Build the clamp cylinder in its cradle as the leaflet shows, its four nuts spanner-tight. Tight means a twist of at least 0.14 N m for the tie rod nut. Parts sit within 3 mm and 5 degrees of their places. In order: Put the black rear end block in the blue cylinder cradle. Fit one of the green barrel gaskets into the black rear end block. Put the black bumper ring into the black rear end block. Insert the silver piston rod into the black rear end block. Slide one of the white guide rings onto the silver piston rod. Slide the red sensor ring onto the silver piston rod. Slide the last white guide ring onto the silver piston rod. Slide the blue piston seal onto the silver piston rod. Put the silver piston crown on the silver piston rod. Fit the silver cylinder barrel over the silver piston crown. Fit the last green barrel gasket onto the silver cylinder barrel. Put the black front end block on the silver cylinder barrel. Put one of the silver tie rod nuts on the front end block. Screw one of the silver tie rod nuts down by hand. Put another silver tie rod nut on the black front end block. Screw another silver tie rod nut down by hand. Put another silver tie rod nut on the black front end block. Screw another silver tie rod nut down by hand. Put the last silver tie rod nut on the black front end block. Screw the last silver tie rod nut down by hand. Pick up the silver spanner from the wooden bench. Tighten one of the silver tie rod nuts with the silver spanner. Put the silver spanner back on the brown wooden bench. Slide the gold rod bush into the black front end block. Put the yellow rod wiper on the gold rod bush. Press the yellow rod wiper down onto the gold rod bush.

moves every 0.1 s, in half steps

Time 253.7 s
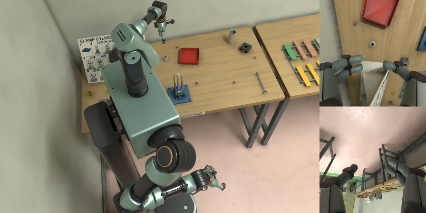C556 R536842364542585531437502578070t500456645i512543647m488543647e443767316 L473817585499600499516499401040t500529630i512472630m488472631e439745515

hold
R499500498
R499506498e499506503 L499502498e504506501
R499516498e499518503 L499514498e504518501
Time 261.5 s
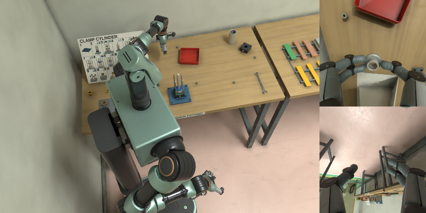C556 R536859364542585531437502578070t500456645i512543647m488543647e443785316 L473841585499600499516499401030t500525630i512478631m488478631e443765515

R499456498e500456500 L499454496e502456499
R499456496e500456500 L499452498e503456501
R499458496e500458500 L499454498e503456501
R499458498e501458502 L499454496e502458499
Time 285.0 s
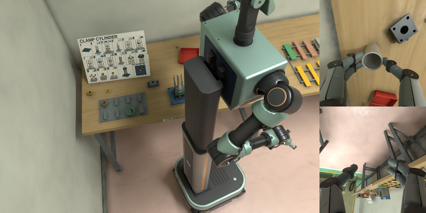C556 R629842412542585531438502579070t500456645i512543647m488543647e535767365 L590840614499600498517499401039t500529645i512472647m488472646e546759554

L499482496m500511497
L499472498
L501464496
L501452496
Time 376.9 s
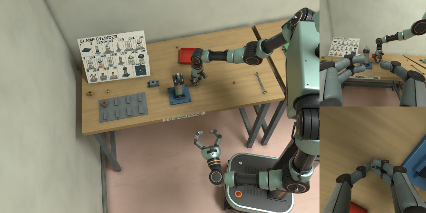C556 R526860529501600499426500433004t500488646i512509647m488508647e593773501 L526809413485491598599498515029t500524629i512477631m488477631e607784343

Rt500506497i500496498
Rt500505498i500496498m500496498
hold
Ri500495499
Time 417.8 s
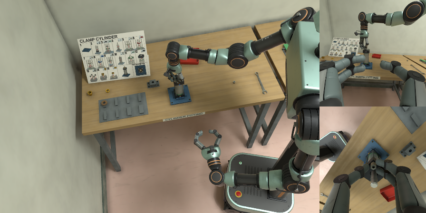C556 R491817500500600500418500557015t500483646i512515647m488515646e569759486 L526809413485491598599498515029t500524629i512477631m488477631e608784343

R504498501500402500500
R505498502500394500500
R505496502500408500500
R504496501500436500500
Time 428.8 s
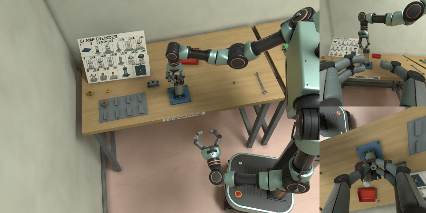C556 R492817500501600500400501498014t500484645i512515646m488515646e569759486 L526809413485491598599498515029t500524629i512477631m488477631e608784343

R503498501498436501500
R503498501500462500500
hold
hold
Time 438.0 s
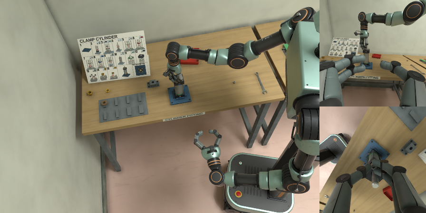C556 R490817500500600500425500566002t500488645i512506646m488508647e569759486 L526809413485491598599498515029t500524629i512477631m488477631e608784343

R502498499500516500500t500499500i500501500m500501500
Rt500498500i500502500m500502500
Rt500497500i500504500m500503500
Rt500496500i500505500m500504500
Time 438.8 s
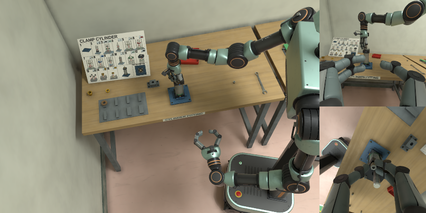C556 R490817500500600500430500571012t500484645i512512646m488514647e569758486 L526809413485491598599498515029t500524629i512477631m488477631e608784343

R504498501500478500500
R503498501500452500500
R503498501500420500500t500499500
R503498501500402500500
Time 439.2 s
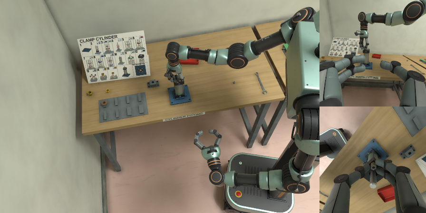C556 R491817500500600500410500544014t500484645i512514647m488515647e569758486 L526809413485491598599498515029t500524629i512477631m488477631e608784343

R505498502500394500500
R503496503500410500500
R503496501498434501500
R502496499498462501500
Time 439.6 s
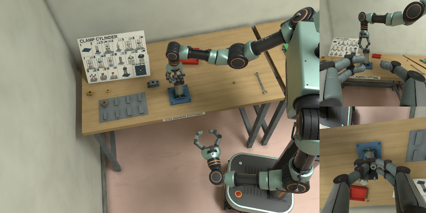C556 R492817501500600500401501486014t500484645i512514647m488515647e569759486 L526809413485491598599498515029t500524629i512477631m488477631e608784343

R503498501500484500500
hold
hold
Rt500504500i500495500m500494500
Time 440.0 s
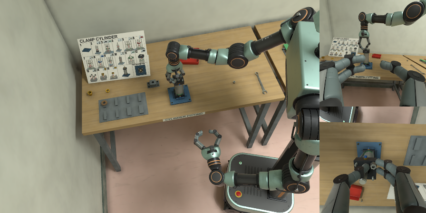C556 R492817501501600500403500475014t500484645i512514647m488515647e569759486 L526809413485491598599498515029t500524629i512477631m488477631e608784343

R504498499
Rt500504500i500495500m500494500
Rt500504500i500495500m500494499
Rt500499500i500495500m500494500
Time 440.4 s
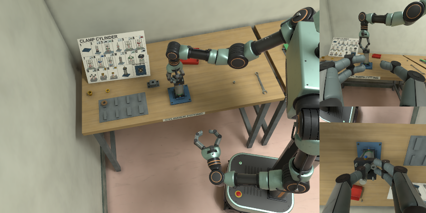C556 R492817501500600500403500475005t500487646i512509647m488509647e569759486 L526809413485491598599498515029t500524629i512477631m488477631e608784343

Rt500499500i500494500m500499500
R502498499500508500500t500503499i500498499m500497499
R504498499500524500500t500508497i500497498m500495497
R504496499500548500500t500510497m500494497
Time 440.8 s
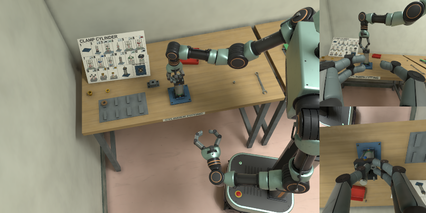C556 R492817501501600500401501486003t500488645i512507647m488508647e569759486 L526809413485491598599498515029t500524629i512477631m488477631e608784343

R501496497500578500500t500507497m500495497
R501496497501598502500i500497499m500494498
R501496496501606502500t500506497i500496498
R501496497500592500500t500508497m500493497
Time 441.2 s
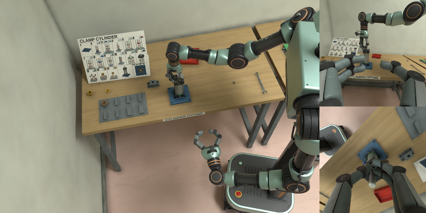C556 R491817500500600500411500545003t500489645i512507647m488508647e569759486 L526809413485491598599498515029t500524629i512477631m488477631e608784343

R501496497500566500500i500495498m500492497
R502496499500538500500t500504498i500498499m500496498
R504496499500516500500t500499500i500501500m500501500
Rt500498500i500502500m500502500
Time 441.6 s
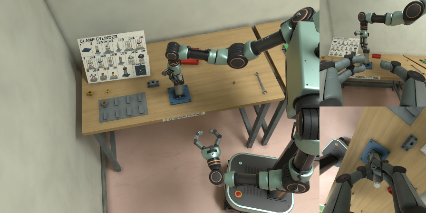C556 R490817500500600500430500571004t500488645i512508646m488510647e569758486 L526809413485491598599498515029t500524629i512477631m488477631e608784343

Rt500497500i500503500m500503500
Rt500496500i500504500m500504500
Ri500504500
Rt500499500i500504501m500503500
Rt500501500i500502500m500501500
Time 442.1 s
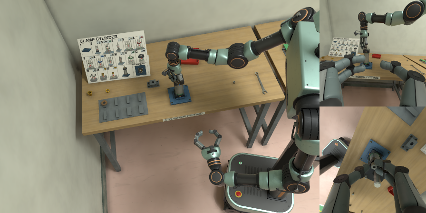C556 R490816500500600500430500571012t500484645i512512646m488514647e569758486 L526809413485491598599498515029t500524629i512477631m488477631e608784343

R503500501500492500500t500501500i500503500m500502499
R503500501500476500500
R503498501501450502500t500499500
R504498501501422502500
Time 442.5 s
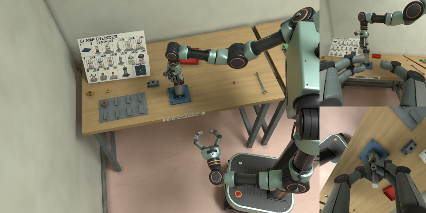C556 R491817500500600500418500557013t500485645i512515646m488515646e569759486 L526809413485491598599498515029t500524629i512477631m488477631e608784343

R504498501500404500500
R504496501500396500500
R503498503500408500500
R503500503500436500500m500499500
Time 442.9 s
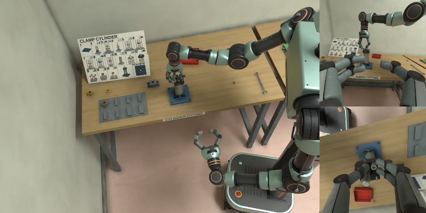C556 R492817500500600500400500491015t500484645i512515647m488516646e570759486 L526809413485491598599498515029t500524629i512477631m488477631e608784343

R503498501500462500500
hold
hold
R504498499500500500500
Rt500505500i500495500m500496500
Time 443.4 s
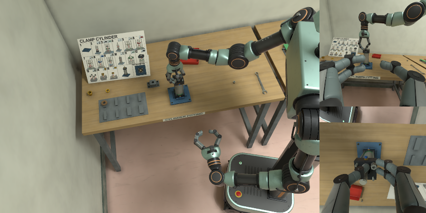C556 R492817501500600500403500475014t500484645i512515647m488515646e570760486 L526809413485491598599498515029t500524629i512477631m488477631e608784343

hold
R503498501i500495500m500496500
Rt500505500i500495500m500495500
Rt500499500i500495500m500501500
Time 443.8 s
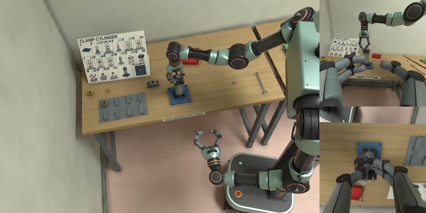C556 R492817501500600500403500475006t500488645i512510647m488512647e570760486 L526809413485491598599498515029t500524629i512477631m488477631e608784343

Rt500499500i500495500m500501500
R502498499500508500500t500503499i500499499m500498499
R502498499500524500500t500507498i500497498m500494498
R502498499500548500500
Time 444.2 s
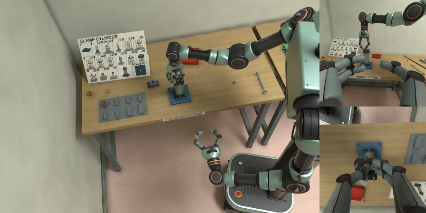C556 R492817501500600500402500482004t500488646i512507646m488511647e570759486 L526809413485491598599498515029t500524629i512477631m488477631e608784343

R502496499500578500500t500507497i500497498
R501496497500600500500i500496498
R501496497500604500500m500495498
R501496497501590502500t500507497i500495498m500494498
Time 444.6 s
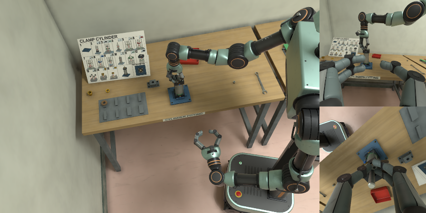C556 R491817500501600500407501537003t500490645i512507646m488510646e569759486 L526809413485491598599498515029t500524629i512477631m488477631e608784343

R502496499501564502500t500508497m500493498
R502498499500538500500i500495498
R503498501500516500500
R503496501t500508496m500493497
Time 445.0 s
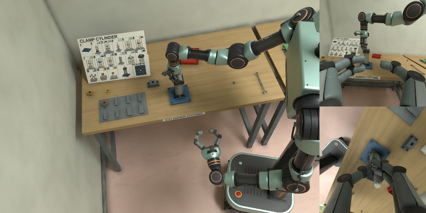C556 R490817500500600500430500571002t500490645i512507646m488510647e569759486 L526809413485491598599498515029t500524629i512477631m488477631e608784343

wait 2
Rt500504498i500498499m500497499
Rt500500501i500501500m500500501
Rt500499500i500502500m500502500
Rt500498500i500503500m500503500
Rt500496499i500504500m500504499
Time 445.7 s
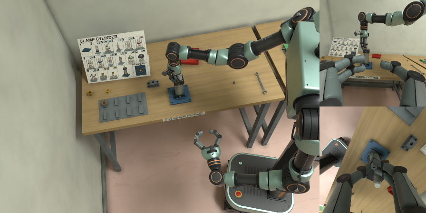C556 R490817500500600500430500571005t500488646i512508646m488511647e569759486 L526809413485491598599498515029t500524629i512477631m488477631e608784343

Ri500504500m500504500
Ri500504500
Rt500499500i500502500
R502498499500492500500i500502500
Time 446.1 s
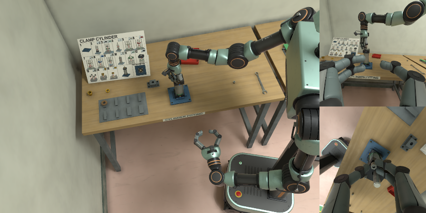C556 R490817500500600500430500571013t500484645i512513646m488515647e569759486 L526809413485491598599498515029t500524629i512477631m488477631e608784343

R502498499500476500500
R504498499500452500500i500502501
R504500501500422500500
R504500501500402500500
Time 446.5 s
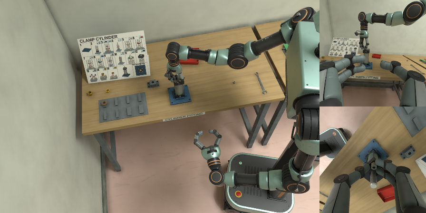C556 R491817500500600500410500543014t500484645i512514647m488515647e569759486 L526809413485491598599498515029t500524629i512477631m488477631e608784343

R505498502500396500500
R505498502500408500500
R503498501500434500500
R502498499500464500500
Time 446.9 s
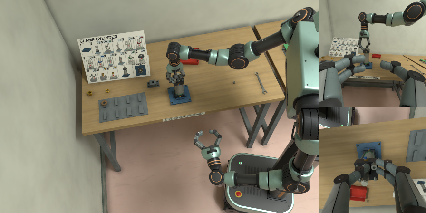C556 R492817501500600500401500486014t500484645i512515647m488515647e570760486 L526809413485491598599498515029t500524629i512477631m488477631e608784343

R502498499500484500500
hold
hold
Rt500504500i500494500m500495500
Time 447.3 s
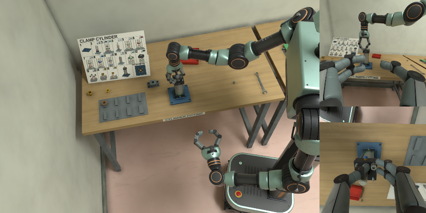C556 R492817501500600500403500475014t500484645i512515647m488515647e570759486 L526809413485491598599498515029t500524629i512477631m488477631e608784343

hold
Rt500504501i500494500m500494500
Rt500504500i500494499m500494499
Rt500501500i500497500m500498500
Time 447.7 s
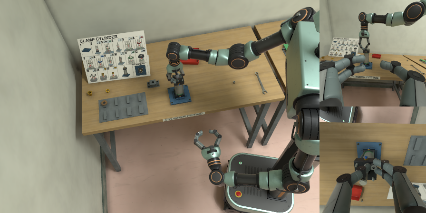C556 R492817501500600500403500475005t500488646i512509647m488511647e570759486 L526809413485491598599498515029t500524629i512477631m488477631e608784343

Rt500504498i500498499m500497498
Rt500506496i500497498m500495497
Rt500506497
R502496499500508500500t500507498i500497499m500494498
R502496499500522500500
